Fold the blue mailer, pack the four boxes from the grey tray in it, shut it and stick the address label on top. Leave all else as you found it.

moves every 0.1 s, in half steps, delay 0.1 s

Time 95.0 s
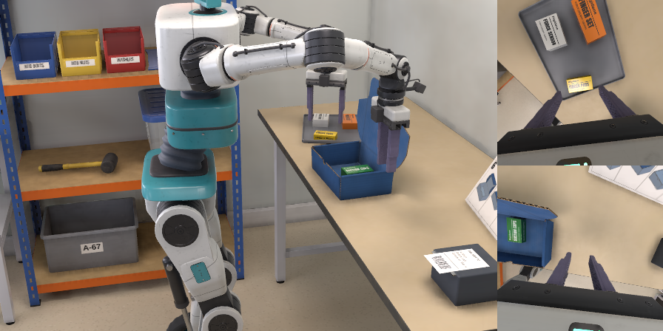C523 R592682661500600500527500404044e545590608 L566700801500600499596500472092e498619833

hold
hold
hold
hold
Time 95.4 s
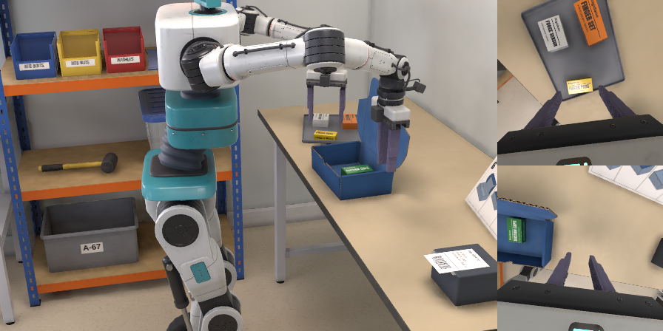C523 R592682661500600500527500404044e545590608 L566700801500600500596500472089e498620833

hold
hold
L499524502
L499548502
L499558502
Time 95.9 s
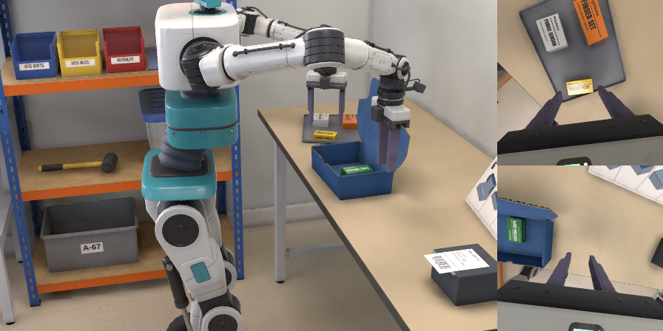C523 R592682661500600500527500404044e545590608 L566705801500600500596500472089e499621832

L501556503500502500500
L501546503
L501532503
L499516502
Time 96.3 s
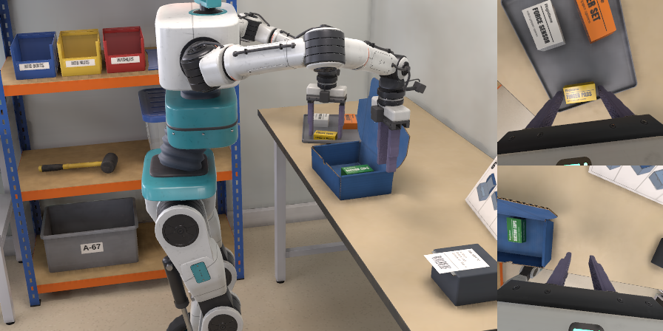C523 R592682661500600500527500404044e545590608 L566714802500600500596500471089e500625831

hold
hold
L500500500500500500470
hold
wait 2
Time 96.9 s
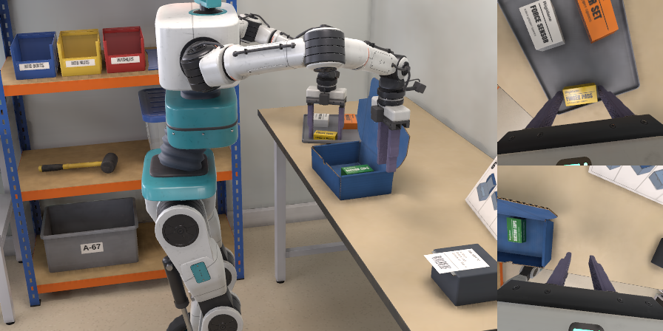C523 R592682661500600500527500404044e545590608 L566716802500600500596500471089e500625831

hold
hold
L500496500
L500474500
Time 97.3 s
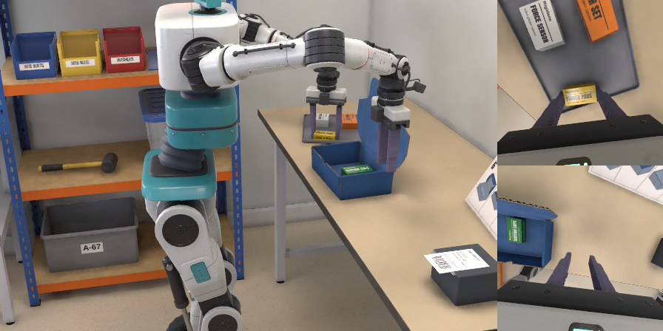C523 R592682661500600500527500404044e545590608 L566715802500600500596500471073e500625831

L498450499
L500440500
L499444502
L502454501
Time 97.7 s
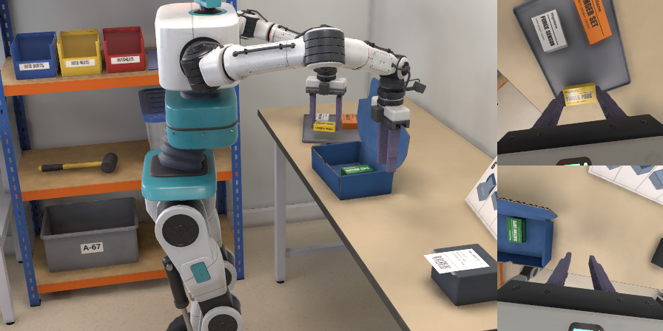C523 R592682661500600500527500404044e545590608 L566704802500600500596500471073e498621833

L500468500
L500484500
L500496500
hold
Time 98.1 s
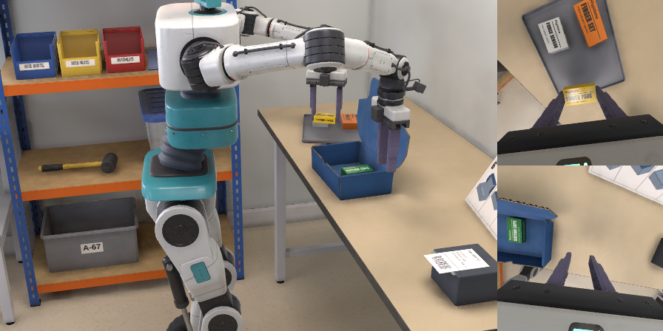C523 R592682661500600500527500404044e545590608 L566699802500600500596500471073e498620833

hold
L489490461500528500500e504492499
L479478422500556500500e514492494
L472474409500566500500e522492490
L470476409500564500500
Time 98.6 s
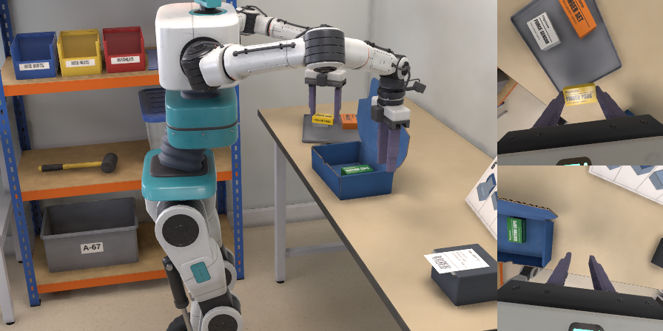C523 R592682661500600500527500404044e545590608 L563696791501600500585500447073e501619832

L475476406499560502500
L483478400499554502500
L493486395499544502500
L503494392498532499500
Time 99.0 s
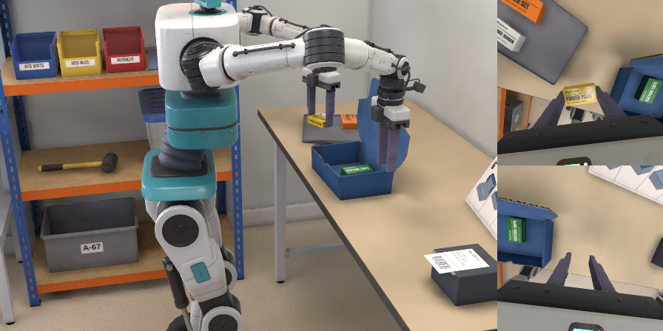C523 R592682661500600500527500404044e545590608 L558692770500600500554500416073e511620825

L511498392498522499500e569506440
L515502392498516499500e570504430
L517504394500514500500
L516504396500514500500
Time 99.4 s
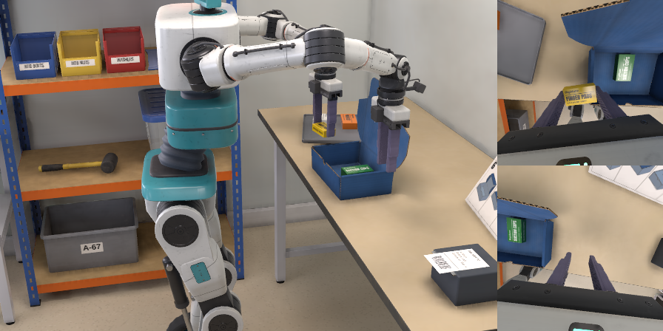C523 R592682661500600500527500404044e545590608 L560691746500600500539500408073e527621810

L518502397498514499500
L519506399498512499500
L518522409499512497500
L513544425499510497500e524516432
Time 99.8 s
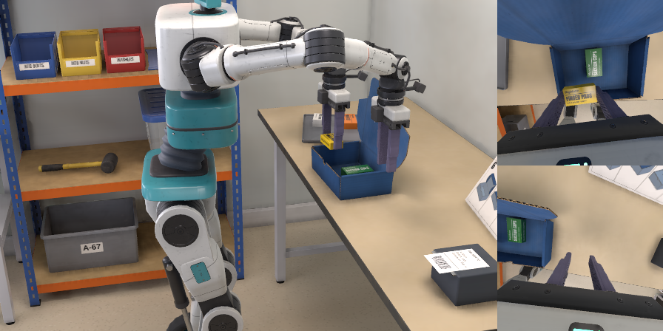C523 R592682661500600500527500404044e545590608 L564693724499600500529501404073e537624791

L507574458
L502590486
L501576498
L500550500
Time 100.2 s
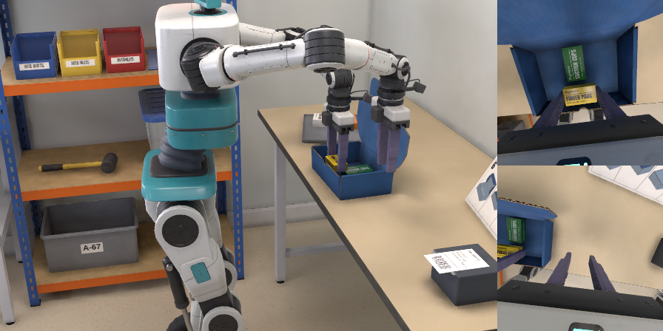C523 R592682661500600500527500404044e545590608 L566709716500600500526500403073e537632784

L500530500
L499522502500500500514
L501512503500500500508
hold
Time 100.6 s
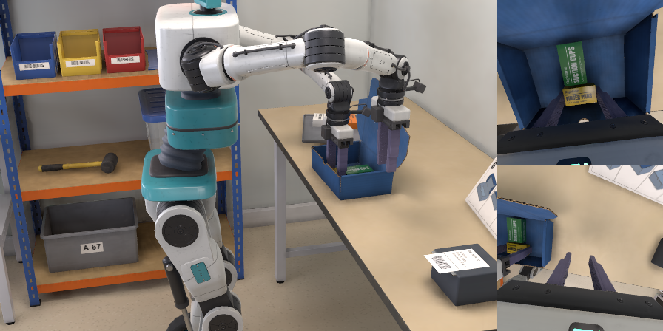C523 R592682661500600500527500404044e545590608 L566715716500600500526500404073e536634784

hold
hold
hold
L500492500
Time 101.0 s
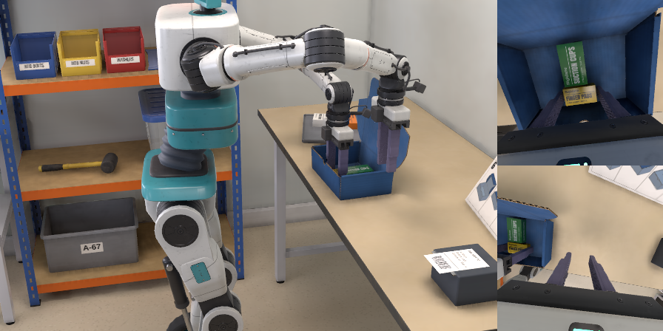C523 R592682661500600500527500404044e545590608 L566716716500600500526500403081e536634784

L497454501
L497414503
L496398513500504500500e507446523
L497408530500510500496e502446534
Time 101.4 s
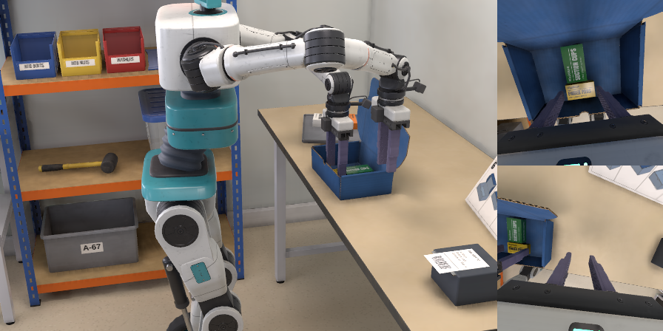C523 R592682661500600500527500404044e545590608 L565706716501600500526499404081e537630786

L495444561499518502500
L493480590501528503494
L492494604502532501504
L492496606500532500490
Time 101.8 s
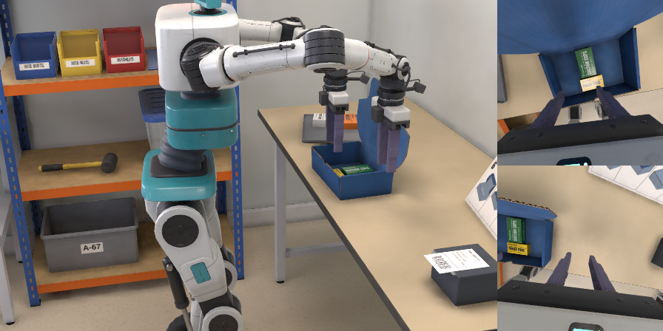C523 R592682661500600500527500404044e545590608 L564692732501600499509499400075e531622803

L492498606499532502497
L493500607501532503495e444482570
L498500606502534501500
L504502606502536501500
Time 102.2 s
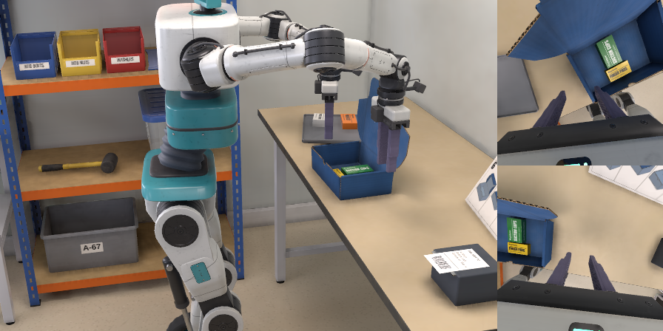C523 R592682662500600500527500404044e545590608 L562692756500600499485499401072e518619820

L512506607502540501497
L523508608502544501500
L530510604502550501500
L534512599501552498500
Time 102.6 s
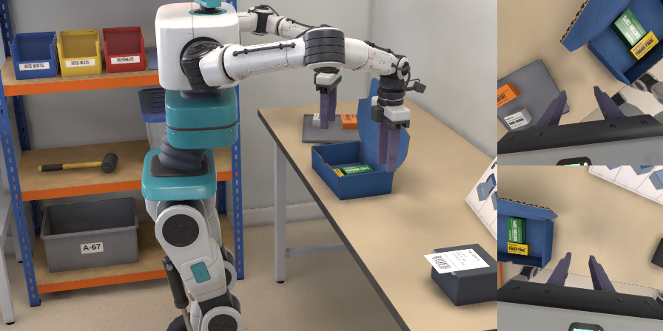C523 R592682661500600500527500404044e545590608 L565693776500600499459499409069e510618827

L536512597501554498500
L536510597503554499500e489494507
L541508597503554499500e502490501
L545508598501554498500
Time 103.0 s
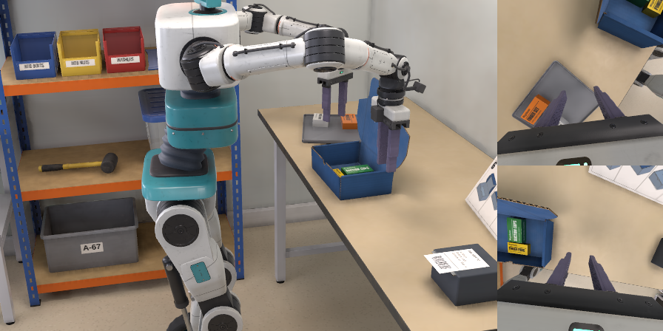C523 R592682661500600500527500404044e545590608 L574696801500600499423499436069e506617829

L544508600501556498500
L544510600503556499500
L545512598503554499500
L544514594503552499500
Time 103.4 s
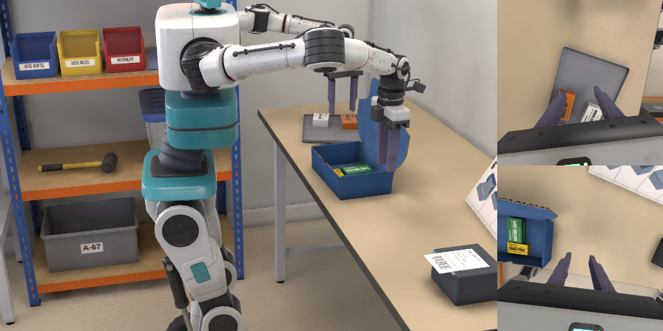C523 R592682661500600500527500404044e545590608 L582697821499600499405499468069e509618827

L537512577503544499500
L525508552501532498500
L515504526503518499500
L506502508503506499500
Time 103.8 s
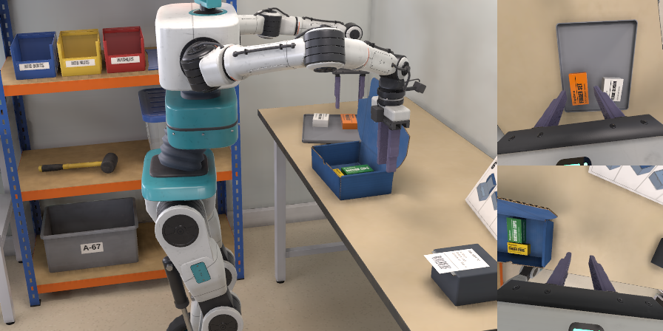C523 R592682661500600500527500404044e545590608 L590700838499600498400499501069e519620819

hold
hold
L499524497
L499548497
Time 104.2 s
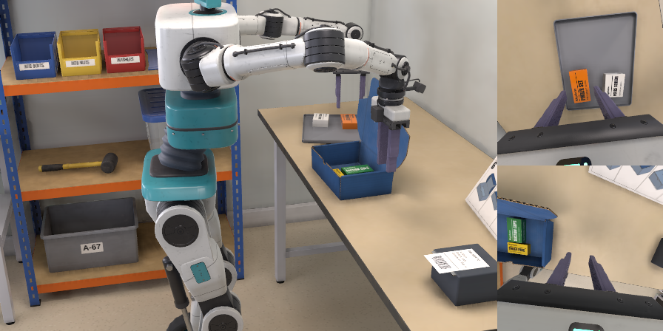C523 R592682661500600500527500404044e545590608 L590700838500600499400500502069e519621819

L499558497500502500500
L501554498
L500544500
L501532498
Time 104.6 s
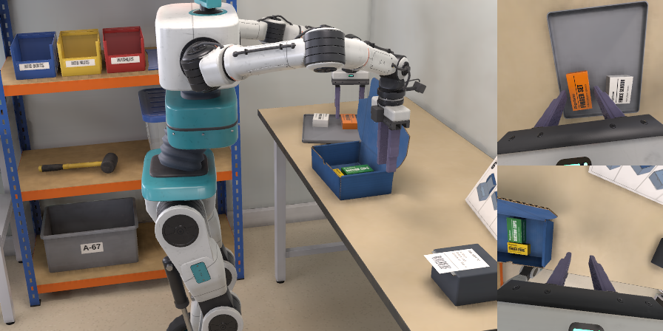C523 R592682661500600500527500404044e545590608 L590712838499600499400499503069e521627815

L500518500
hold
hold
L500498500500500500470
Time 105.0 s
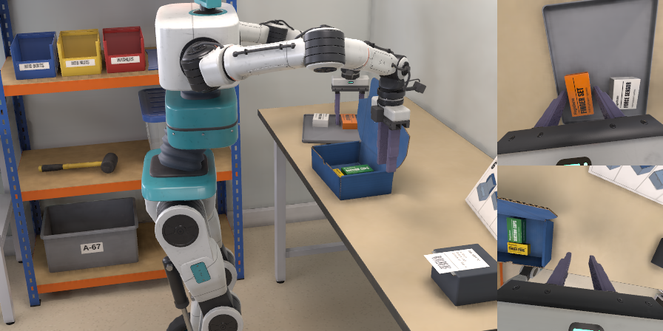C523 R592682661500600500527500404044e545590608 L590716838500600499400500503069e522628814

hold
L500500500
hold
L500496500
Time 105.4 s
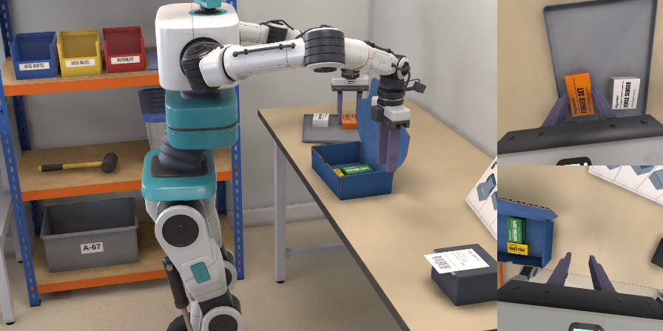C523 R592682661500600500527500404044e545590608 L590715838500600499400500503051e522628814

L500476500
L502452501e487468521
L503442499
L501442498500500500500
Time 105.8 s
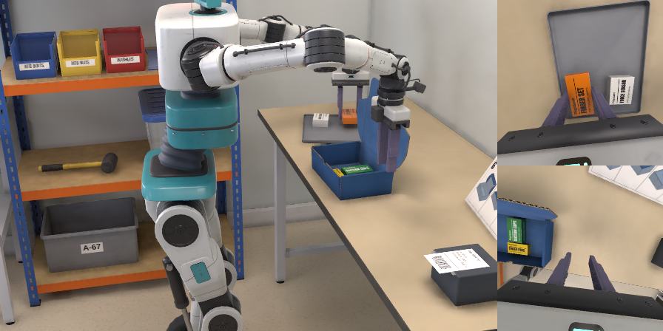C523 R592682661500600500527500404044e545590608 L590707838500600500400500503051e520623817

L500454500
L500466500
L500482500
hold
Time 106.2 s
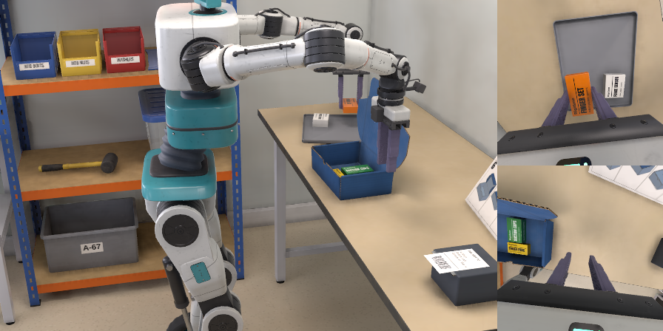C523 R592682661500600500527500404044e545590608 L590699838500600500400500503051e518619820

hold
hold
L486496464500478500500
L469492427500456500500
L458488413500446500500
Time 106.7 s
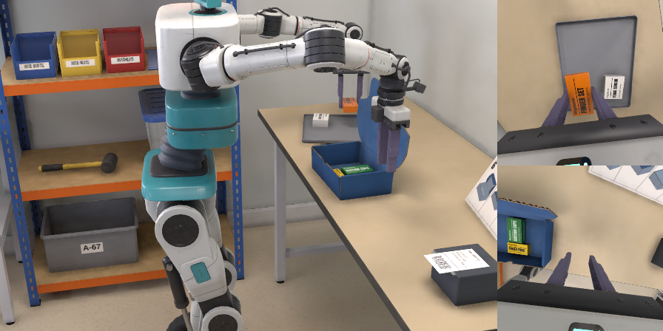C523 R592682661500600500527500404044e545590608 L588699833500600500400500492051e513619824

L455486410497442501500
L454486408497442501500e470486522
L452486407497442501500
L452486407497440501500
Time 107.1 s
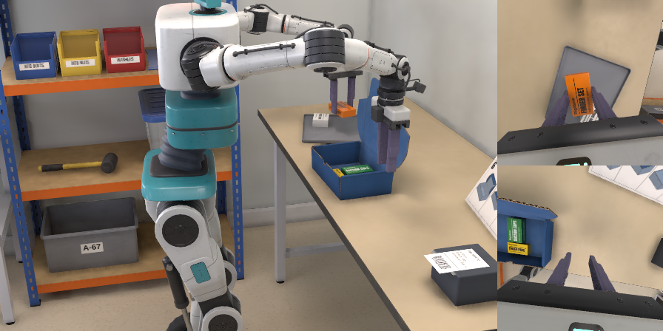C523 R592682661500600500527500404044e545590608 L578696813501600500413501451051e505616830

L454486406497440501500
L455486404497442501500
L456484406499442504500
L461486406499444502500
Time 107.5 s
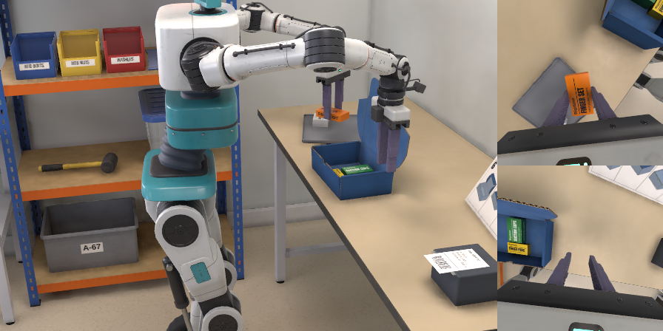C523 R592682661500600500527500404044e545590608 L568693792501600500443501418051e504617830

L464490401497446501500e529498482
L478494399497452501500
L494494400497460501500
L507498399499468502500
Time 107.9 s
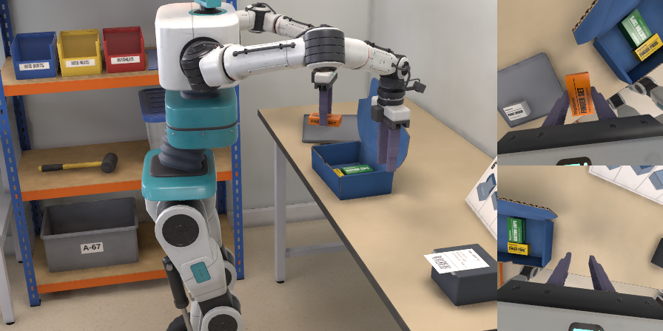C523 R592682661500600500527500404044e545590608 L562691770500600500478500403051e513617824

L520500397500476500500
L526500397498480499500
L528500398498480499500e561504425
L528500398499480497500e556502421
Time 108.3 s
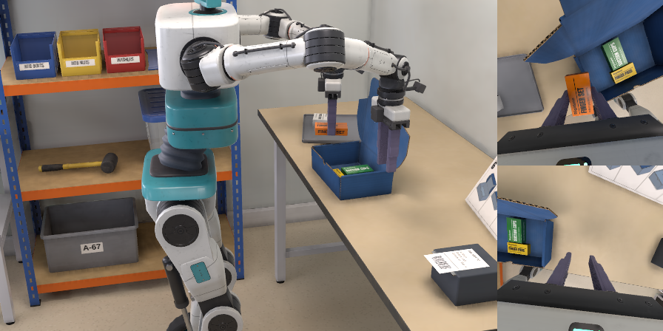C523 R592682661500600500527500404044e545590608 L566691748499600500496500400051e528620809

L528498400501482498500e552500416
L526498399498482499500
L526500399498482499500
L527500402499482497500
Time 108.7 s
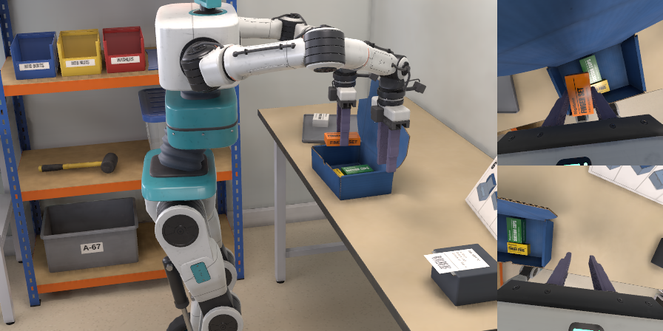C523 R592682661500600500527500404044e545590608 L572691725499600500511500401051e538620789

L528502404499482497500
L525520415499484497500
L520542431498486499500
L513570458e499528449
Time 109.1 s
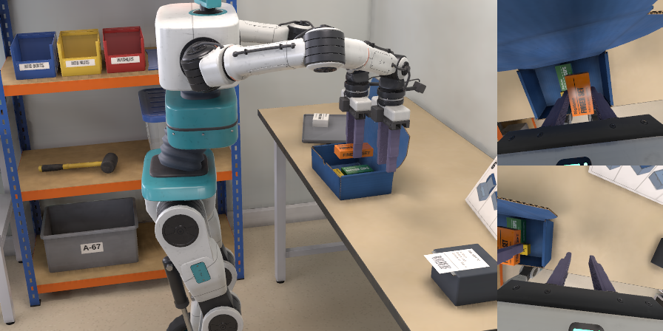C523 R592682661500600500527500404044e545590608 L578694706500600500524500403051e542624769

L504590482501498498500
L501580498
R500500500 L501556504
L501536504
